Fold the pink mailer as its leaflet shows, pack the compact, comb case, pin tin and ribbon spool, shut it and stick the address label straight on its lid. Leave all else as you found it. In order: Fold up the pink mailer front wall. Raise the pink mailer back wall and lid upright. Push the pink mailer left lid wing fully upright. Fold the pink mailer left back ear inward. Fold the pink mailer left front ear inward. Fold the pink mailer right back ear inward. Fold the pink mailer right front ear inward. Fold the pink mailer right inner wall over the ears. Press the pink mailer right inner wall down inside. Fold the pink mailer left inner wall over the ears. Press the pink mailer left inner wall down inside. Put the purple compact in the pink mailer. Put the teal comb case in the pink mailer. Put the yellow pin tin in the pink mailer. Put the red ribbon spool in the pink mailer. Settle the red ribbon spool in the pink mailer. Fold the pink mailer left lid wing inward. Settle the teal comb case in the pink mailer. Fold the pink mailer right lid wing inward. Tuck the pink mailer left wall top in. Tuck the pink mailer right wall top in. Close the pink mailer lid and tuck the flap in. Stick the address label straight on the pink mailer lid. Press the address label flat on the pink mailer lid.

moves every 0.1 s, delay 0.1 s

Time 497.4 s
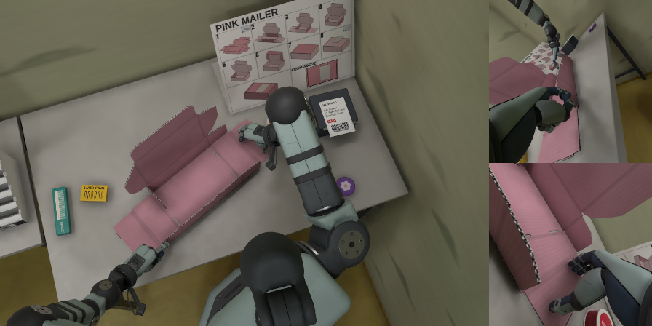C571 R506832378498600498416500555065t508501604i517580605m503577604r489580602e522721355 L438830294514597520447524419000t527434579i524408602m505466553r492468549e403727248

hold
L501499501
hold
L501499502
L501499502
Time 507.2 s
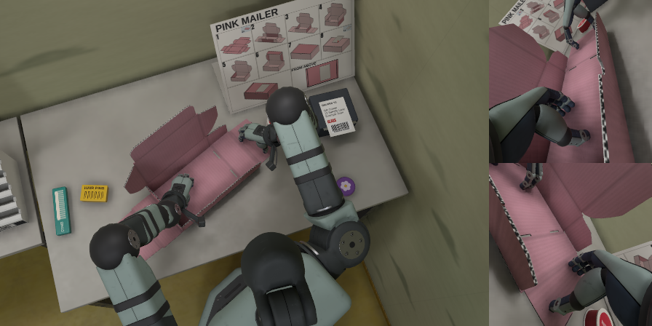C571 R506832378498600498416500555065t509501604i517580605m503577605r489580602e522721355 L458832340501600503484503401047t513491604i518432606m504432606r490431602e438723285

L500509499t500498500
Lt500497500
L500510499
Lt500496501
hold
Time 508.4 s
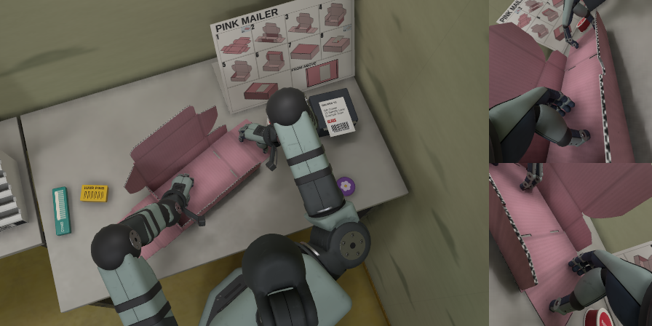C571 R506832378499600498416500555065t509501605i517580605m503579605r489580602e522721355 L458832340501600501484502401046t513491604i518432606m504432606r490431602e439723285

R503485500501495503500t502498500m500501500
R507485500502490503500 Lt500492500
R508485501503487504500
R507487502502486504500 Lt500491500
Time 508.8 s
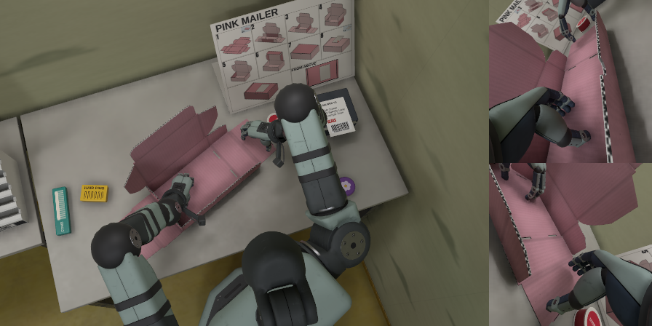C571 R509825378495600500410495544068t513499605i517580605m503580605r489580602e528717355 L458832341501600501484501401047t512492604i518432606m504432605r490431602e439723285

R507488502502486503500
R507488502502485503500 Lt501491500m499499500
R508487502502485503500 Lt501490500
R508488502502487503500
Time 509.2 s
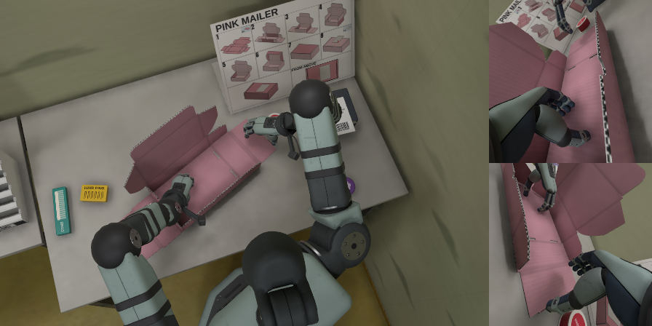C571 R512820379490599501403490523068t513499605i517580605m503580605r490580602e534716357 L458832341501600501484501401047t512491604i518432606m503432605r490431602e439723285

R505493501501492502500 Lt501490500
Lt501489500
hold
R499500500500500500500 Lm501500500
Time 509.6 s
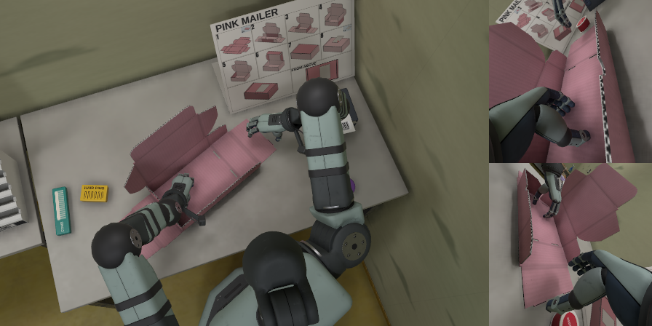C571 R514818380488599501402488516068t513499605i517580605m503580605r490580602e536716357 L458832340501600501484501401047t512491605i518432606m503431605r490431602e439723285

Lt501489500
Rt514507501i501507499m500503500r500501500
Rt538529495i502519494m500514500r499509499 Lt501488499
Rt547552481i503527488m500531494r498520496 L500509499
Rt530566466i504530480m500538485r497534485
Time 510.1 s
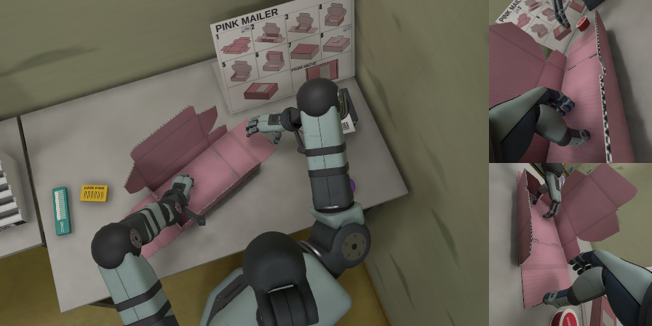C571 R514818380488599502402488516064t541515604i519593602m503590605r489586602e537716357 L458832340501600501484501401046t513491605i518432606m504431605r490431602e439723285

Rt498562462i503522483r497529483 Lt501488499
Rt485539475i502512489m501514490r498515489 Lm500501500
Rt490514491m501506495r499507493 Lt501487499
Rt496501501i501497503m500498502r499502498
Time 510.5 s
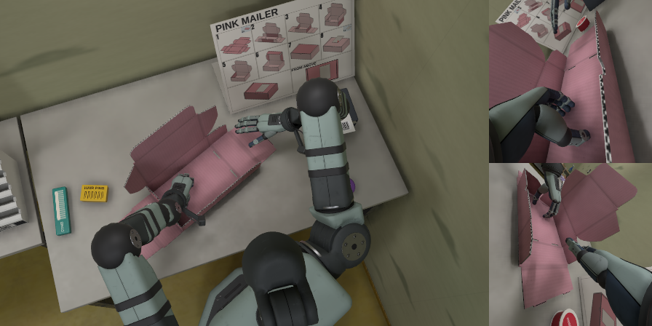C571 R514818380488599501402488516026t554583564i522619583m504624590r486617586e537716357 L458832340501600501484501401046t513491604i518432606m504431605r490431602e439723285

Rt495494509i501490509m500463517r500484511 Lm499501500
Rt488489513i501479516m500421502r504437513
Rt481486512i502482513m501419462r506416481 Lt501486499
Rt482489507i501484510m501452448r505438452
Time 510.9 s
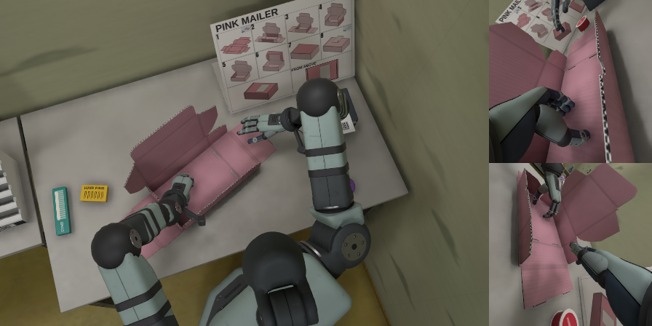C571 R514818380488599502402488516000t544576576i524605595m503562601r488574601e537716357 L458832340501600501484501401046t512491604i518432606m503432605r490431602e439723285

Rt488494502r502477455
Rt494497500
Rt498497501r500500493 Lm501500500
R499501502500499500500t500498500i500499500 Lt501485499
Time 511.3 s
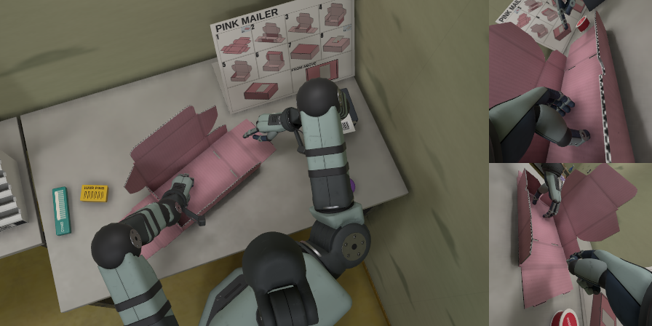C571 R514818380488599502402488516000t528567579i524593602m504534554r491532551e537716357 L458832340501600501484501401046t512490604i518432606m503432605r490431602e439723285

R497503514500495498500r500500499
R495506528500490497500
R492507534500487496500t499500500
R488507533500487496500
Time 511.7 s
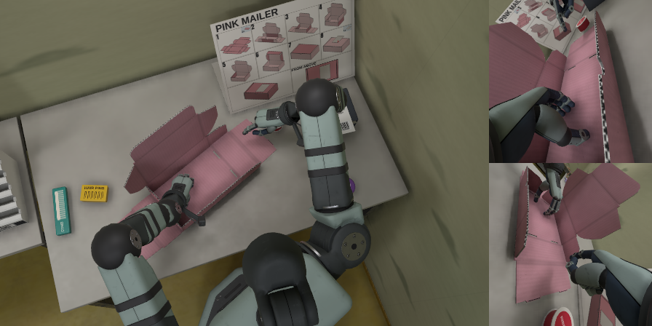C571 R512820388491600500401491506000t528566580i524592602m504534554r491531549e536721360 L458832340501600501484501401045t512490605i518432606m504432605r490431602e439723285

R480506527500488497500
R473506521501489498500 L500508499502500500500
R470507517501489498500
R470508512501490498500 Lm499500500
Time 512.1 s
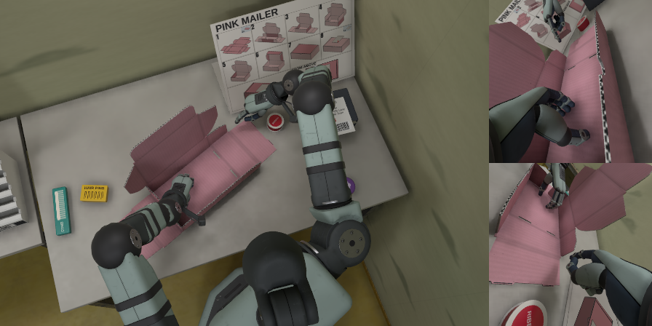C571 R504823399495600499401495488000t527566580i524592602m504534554r491532550e534731363 L458832340500600501484501401045t512490605i518431606m504432605r490431602e439723285

R473509498500493499500
R475508485500495500500
R484505486 Lt502485498i500501500
hold
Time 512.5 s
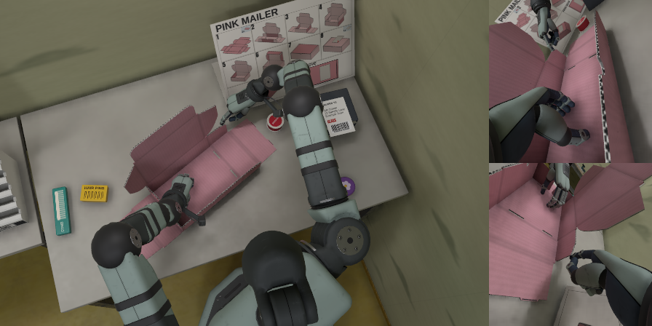C571 R493826397497600499403496478000t527566580i524592602m504534554r491532550e529734362 L458832340500600501484501401045t512490605i518431606m503432605r490431602e439723285

Lm501500500
hold
hold
Lt501486499
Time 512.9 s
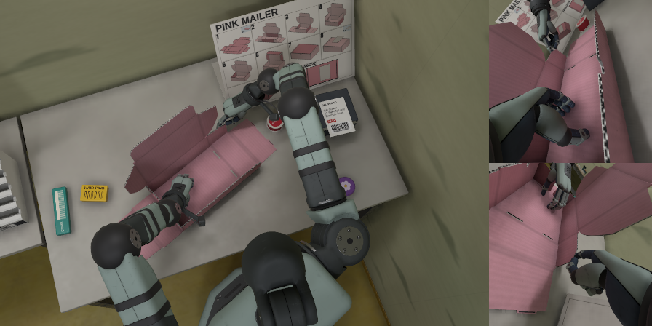C571 R492826396496600499403496478000t527566580i524592602m504534554r491532550e529734362 L458832340500600501484501401044t513489604i518432606m504432605r490431602e439723285

R499500500
R499501500
R499501500
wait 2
R505500495500500501500 Li500500499
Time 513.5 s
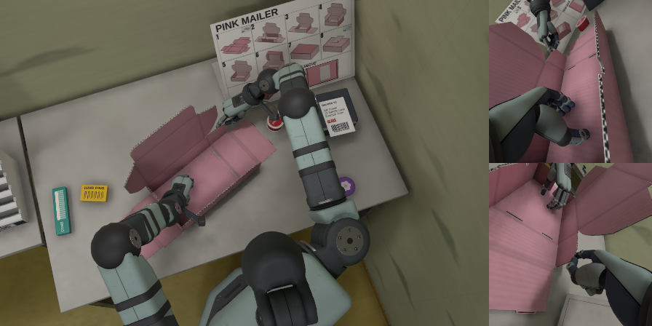C571 R492827397496600499403496478000t527566580i524592602m504534554r491532550e529735362 L458832340500600501484501401044t513489604i518432606m504432605r490431602e439723285

R511499490500499503500 Lt501487499
R512500488499499505500
R511503488498500506500 Li500499501
R509504486498500506500
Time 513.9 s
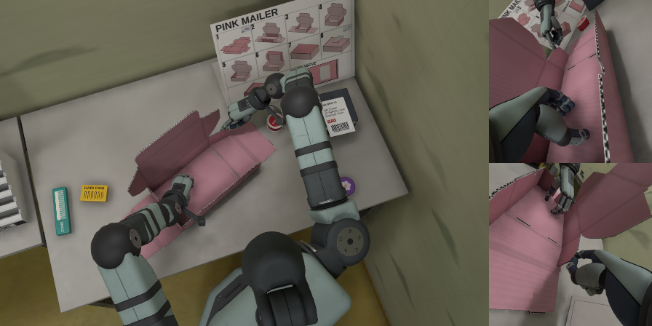C571 R496827392490599498403490477000t527566580i524593602m504534554r491532550e531733363 L458832340500600501484501401044t513489604i518432605m504432605r490431602e439723285

R507504484498500507500
R505503484498500507500
R503503484498501506500
R500502484499502504500 Li500501500
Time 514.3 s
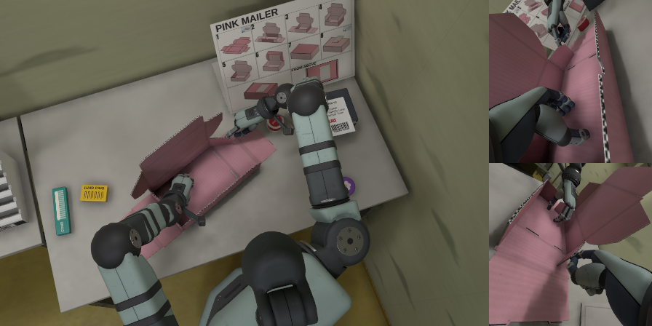C571 R498828385480598495404480479000t527566580i524593602m504534554r491532550e534734364 L458832340500600501484501401045t513489604i518432606m504432605r490431602e439723285

R498501483499503503500e504495500 L500508500
R494501482500503502500 Li500501499
R492500482500504501500
R490499484500505499500
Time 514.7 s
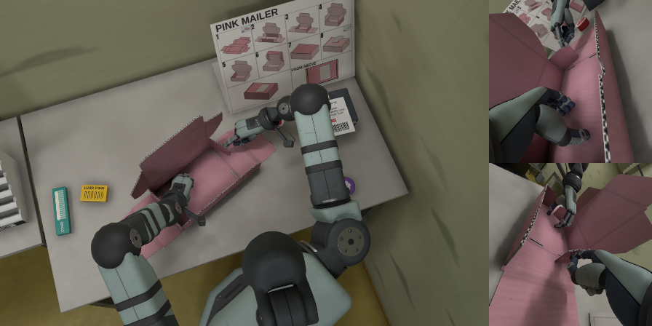C571 R496829378477597496404477484000t527566580i524591602m504534554r491532550e534731363 L458832340500600501484501401044t512490604i518433605m504432605r490431602e439723285

R489499485500505498500i502501499 Li500499500
R488498486500507497500
R488498487500508495500
R487498489500508494500
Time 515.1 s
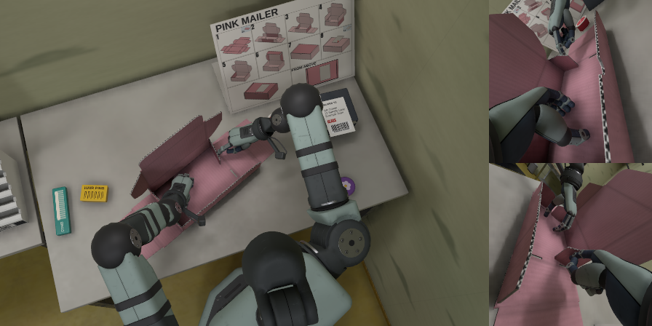C571 R492828372481598498402481494000t527566580i525591602m504534554r491532550e528726359 L458832340500600501484501401045t513490604i518432605m504432605r490431602e439723285

R487498491501508494500 Lm499500500
R491498495501506496500i500501499
hold
Ri499501500
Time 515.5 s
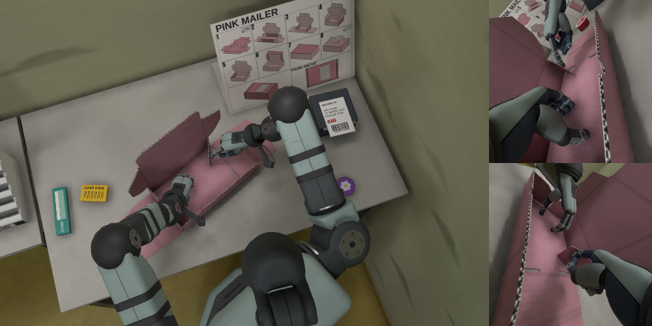C571 R488827370487599501401487502000t527566580i525591602m504534554r491532550e522722356 L458832340501600501484501401044t513489604i518432605m503432605r490431602e439723285

hold
Ri499500500
Ri500501500
Lm501500500
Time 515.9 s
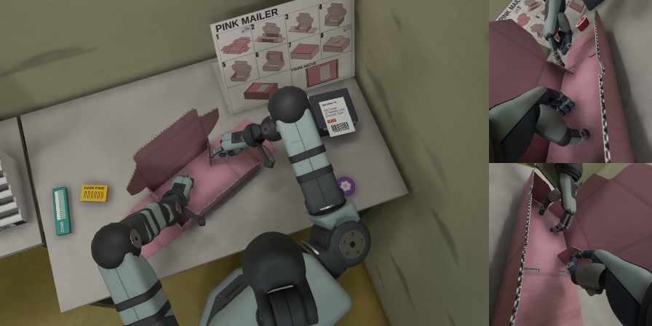C571 R488827370487599500401487502000t527566580i524591602m504534554r491532550e522722356 L458832340500600501484501401044t513489604i518432605m503432605r490431602e439723285

hold
R503501503499497501500i500503499
R511502509499492504500
R519502515500490506500
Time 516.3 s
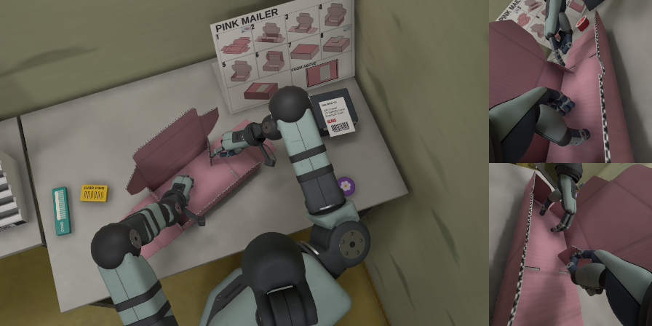C571 R490828372484599499401484497000t527566580i524593602m504534554r491532550e525724358 L458832340501600501484501401044t513489604i518432605m504432605r490431602e439723285

R523501518500490505500
R526500518500491502500i501500500
R528499512500492501500i500499500
R523499507499494500500
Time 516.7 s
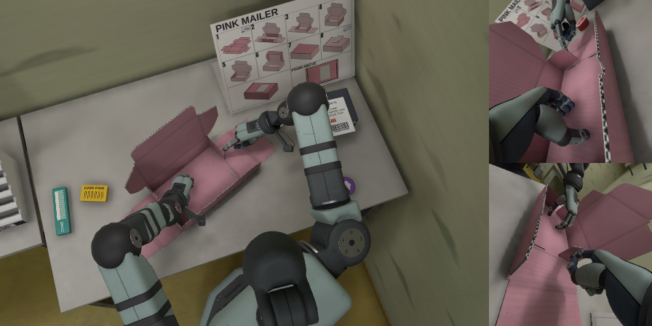C571 R501828378480598497404480483000t527566580i524593601m504534554r491532550e535729363 L458832340500600501484501401045t513489605i518432605m504432605r490431602e439723285

R512500502
hold
hold
R499500500
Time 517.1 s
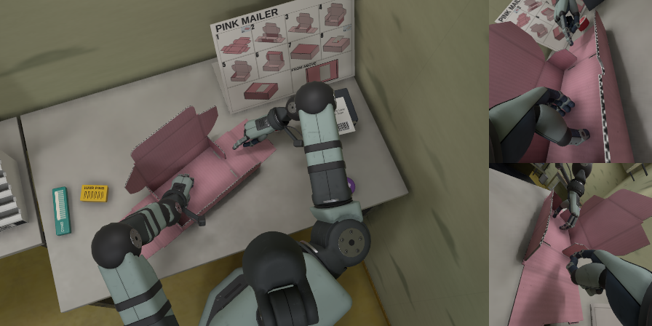C571 R504828379480598495404480481000t527566580i524593601m504534554r491532550e537730363 L458832340500600501484501401044t513489605i518432605m504432605r490431602e439723285

R506499501
R519496502501499501500
R531494503e529497503
R536495505500498501500
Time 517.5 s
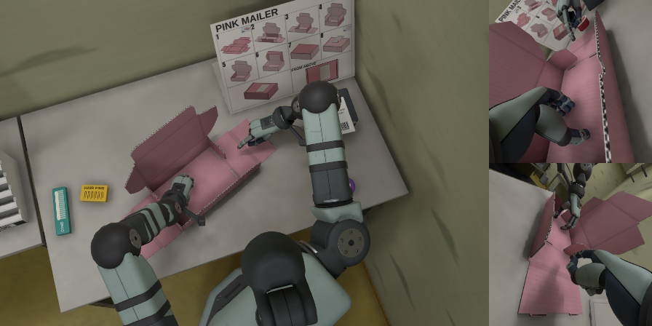C571 R512826380479598496404479480000t527566580i524593601m504534554r491532550e543729364 L458832340501600501484501401045t513489605i518432605m504432605r490431602e439723285

R534497499500497501500e531500501
R528502485500496501500e525499499
R521505474499496501500 Lt501487499
R515507472499495501500
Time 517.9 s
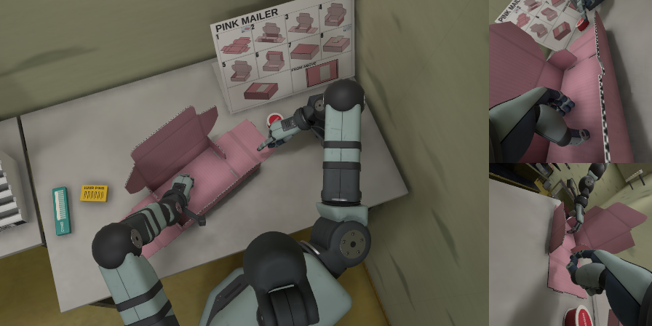C571 R524827374478597495406477475000t527566580i524593601m504534554r491532550e553729364 L458832340500600501484501401045t512489605i518432605m504432605r490431602e439723285

R505508473
R489509474500498500500
R483507479
R489503489
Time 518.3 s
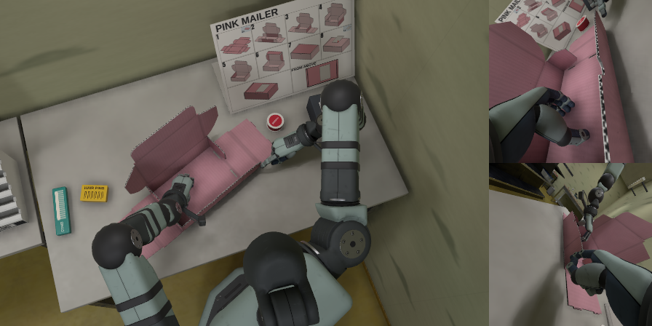C571 R522830364477597494407476472000t527566580i524593601m504534554r491532550e549730364 L458832340500600501484501401045t512490605i518432605m504432605r490431602e439723285

Lt501488499
hold
hold
R495499507
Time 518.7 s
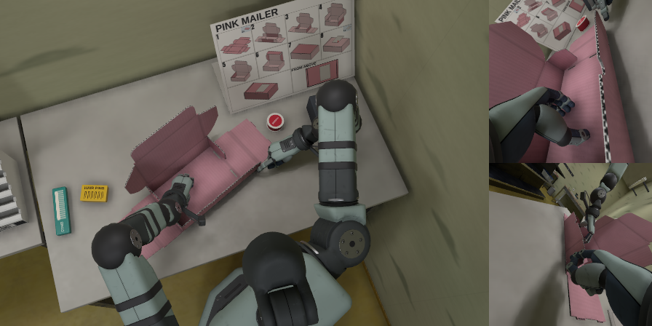C571 R522830363477597493407477472000t527566580i524593601m504534554r491532550e549730364 L458832340500600501484501401045t513490604i518432605m504432605r490431602e439723285

R490497514
R487497515499498501500
R485498513499497501500i500499501
R484499512500496500500
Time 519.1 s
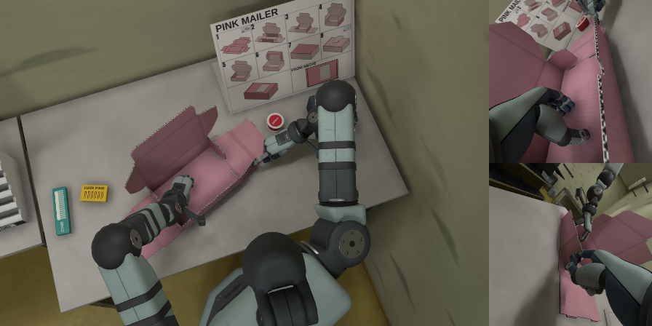C571 R517829369477597492408476470000t527566580i525592602m504534554r491532550e548730364 L458832340500600501484501401043t512488604i518432605m504432605r490431602e439723285

R483499510501494500500
R482498507500493500500i499501500
R482498506500493500500i499502499
R482497504500492500500 Lt501490499
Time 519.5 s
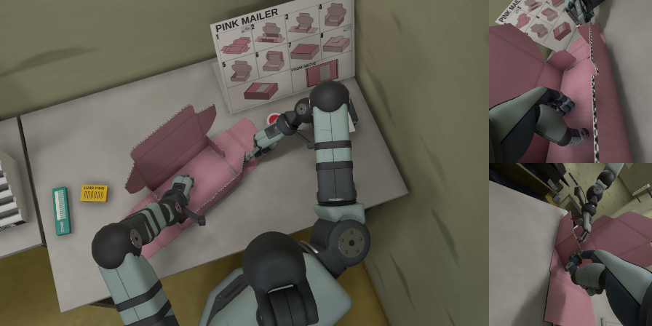C571 R510829373478597490411476461000t527566580i525590603m504534554r491532550e544732364 L458832340500600501484501401043t512488604i518432605m504432605r490431602e439723285

R482497502500491500500i499503499 Lt501491499
R481498500500489500500i499504499
R481499498500489500500
R481499496501489499500 Lt501492500
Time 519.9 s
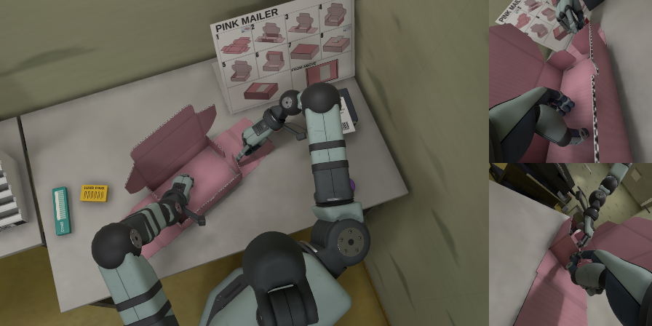C571 R502828373480597487418476448000t527566580i524592602m504534554r491532550e539734364 L458832340500600501484501401043t512488604i518432605m504432605r490431602e439723285

R481497494501490499500i500503498 L500509499m499500500
R483497492502490498500i500502499
R485496491503491497500 Lt501492500
R486496488504491495500
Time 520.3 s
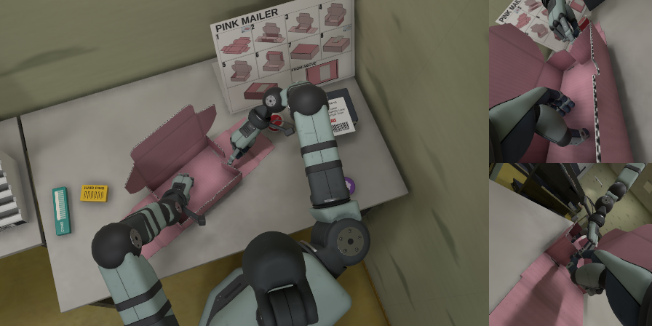C571 R495827370485598487426480435000t527566580i524593602m504534554r491532550e531733363 L458832341500600501484501401044t512489604i518432605m503432605r490431602e439723285

R488497487504492495500
R492499491503495497500i501501499
R498500496
Lt501493500
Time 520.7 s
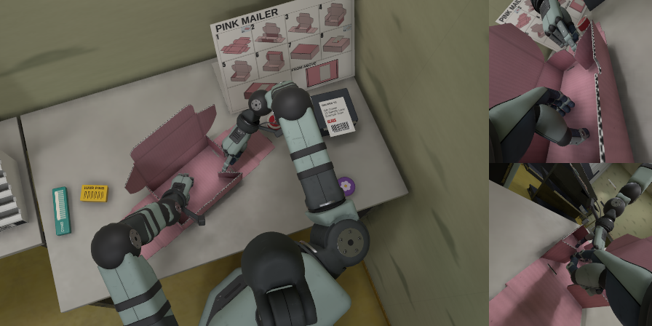C571 R492826367490599490431486429000t527566580i524593601m504534554r491532550e525730360 L458832341501600501484501401043t513488604i518432605m503432605r490431602e439723285

R500500500
Ri501500500 Lt501493500
hold
hold
Ri500499501 Lt500494500
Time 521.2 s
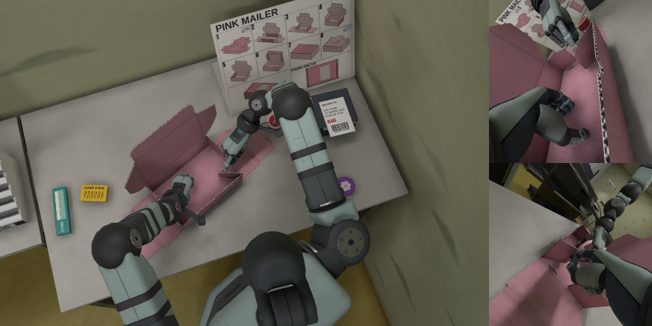C571 R492826367490599490431486429000t527566580i524593601m504534554r491532550e525730360 L458832341500600501484501401044t513489604i518432605m503432605r490431602e439723285

R505501503499502501500
R513503510497508503500
R519503513497513503500
R520500510498515502500
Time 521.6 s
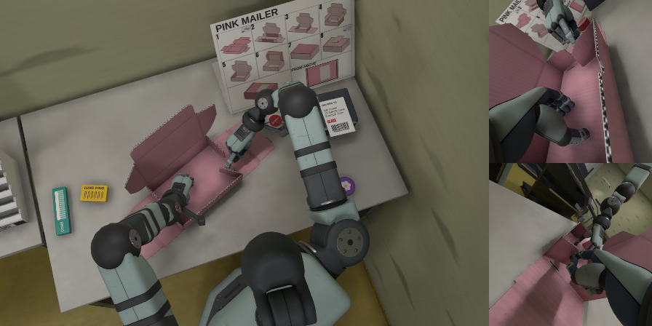C571 R497827370486598488424482437000t527566580i524592602m504534554r491532550e531732362 L458832341500600501484501401044t513489604i518432605m503432605r490431602e439723285

R518497505500515500500
R518496504501515498500
R518496504501515498500
R518496503501515498500
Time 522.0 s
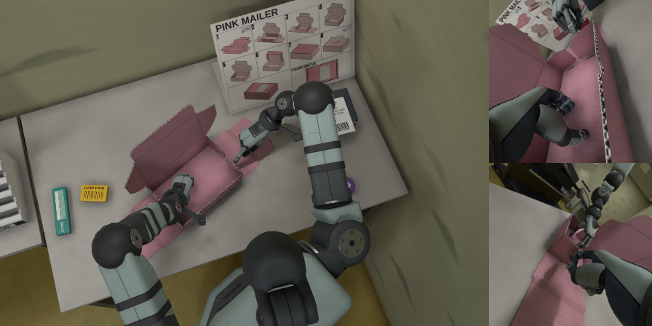C571 R505826372485599492412483456000t527566580i524592602m504534554r491532550e537727362 L458832341501600501484501401044t512489604i518432605m503432605r490431602e439723285

R518496502501515497500 Lt501494501
R518496502501515496500
R518495501501515497500
R518495500501515497500
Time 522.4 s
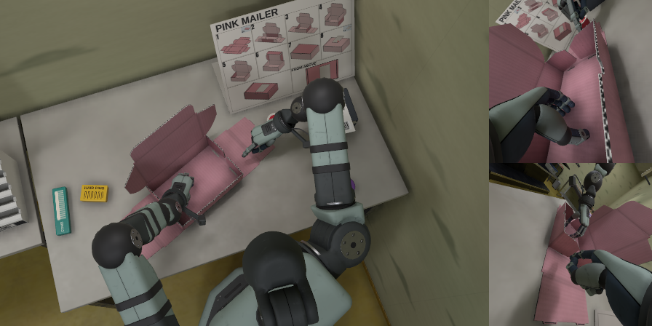C571 R513824373488599496404487476000t527566580i524592602m504534554r491532550e541721360 L458832341500600501484501401044t513489605i518432605m503432605r490431602e439723285

R518496499501515497500 Lt501494500
R517497500500515497500 L500509497
R513497500500512497500
hold
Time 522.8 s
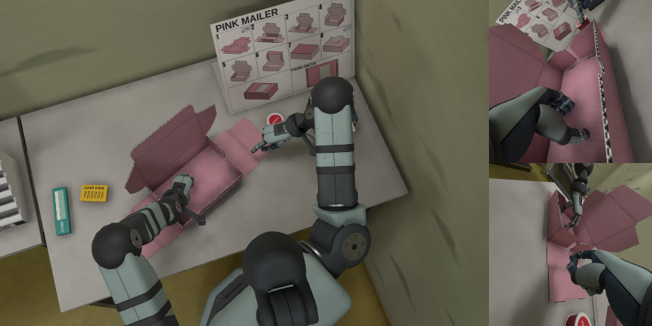C571 R520822373491600499400491497000t527566580i524592602m504534554r491532550e544717359 L458832341500600501484501401044t513489605i518432605m503432605r490431602e439723285

R501499500
hold
Lt501495499
L500510498501500500500
L500511498500500500500t501496499
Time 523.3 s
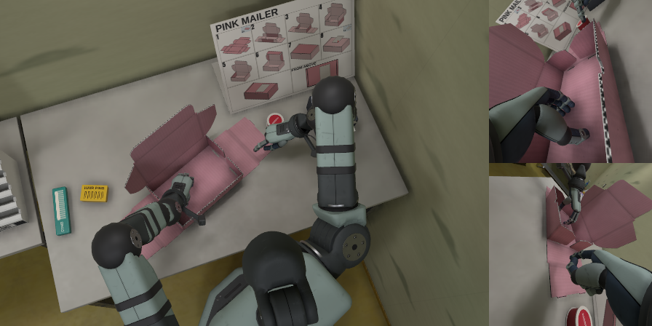C571 R521822373492600499400492498000t527566580i524592602m504534554r491532550e544716358 L458832341500600501484501401044t513489604i518432605m503432605r490431602e439723285

L500511498499500500500t501495500
L500511497498500500500m501499501
L500512497
Li500499501
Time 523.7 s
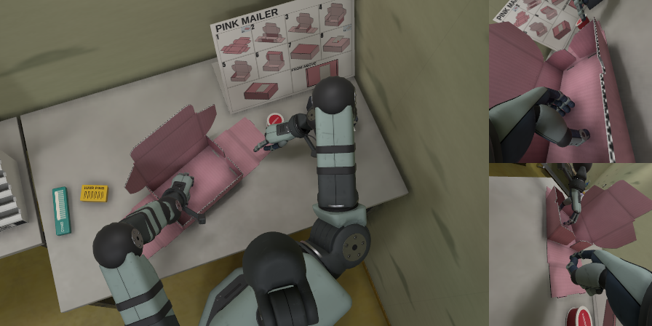C571 R521822373492600499400492498000t527566580i524592602m504534554r491532550e544716358 L458832341500600500485500401044t513490604i518433605m503433604r490431602e439723285

hold
hold
Lm500497501
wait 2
R499500500 Li500498501
Lt500493501m501496502
Li500497501
L501512496498500501500
hold
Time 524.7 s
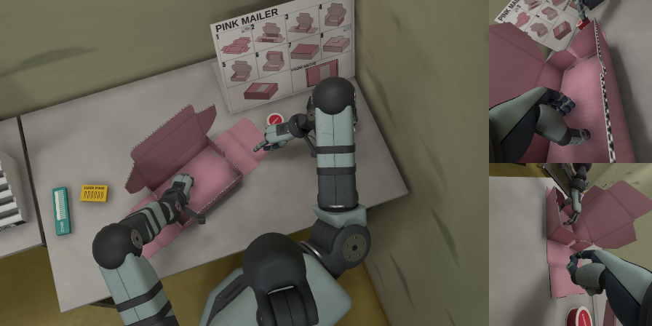C571 R520822373492600499400492498000t527566580i524592602m504534554r491532550e544716358 L458832341500600500485500401044t513489605i518433606m504432605r490431602e439723285

Lt500494499
Rt500498502i499500500 Lm500496501
Rt499486514i496500501m501500501 Li499497500
Rt496464524i493499501m501501504r500501502
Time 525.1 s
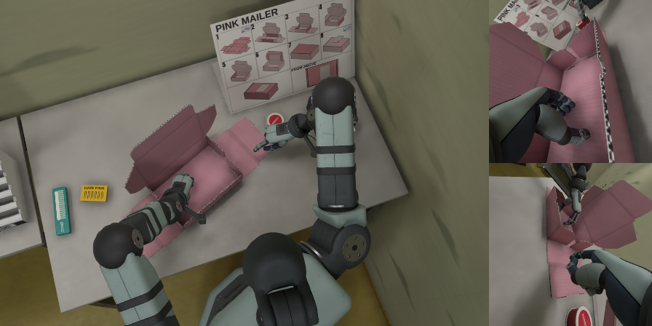C571 R520822373492600499400492498000t527564581i524592602m504534554r491532550e544716358 L458832341500600500485500401044t513489605i518433606m503432605r490431602e439723285

Rt490443523i491497502m501501505r500501504
Rt489444511m500502506 Lt501495500i500497500
Rt490458500i496498501r500501504
Rt494476496m500502503r500501503 Lm501496501
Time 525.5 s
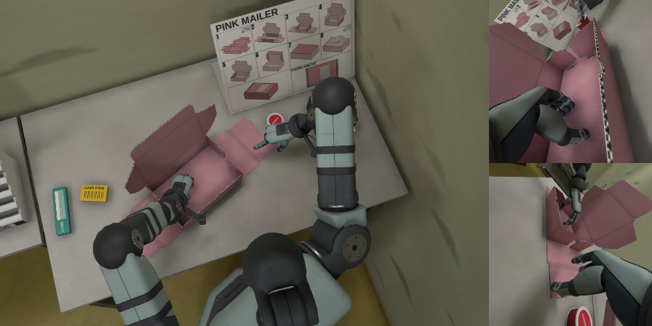C571 R520822373492600499400492498044t517506607i514589604m505535560r491532553e544716358 L458832341500600500485500401044t512489605i517432605m503432605r490431602e439723285

Rt497489497
hold
Lt501496500
Rt499505501i499494501
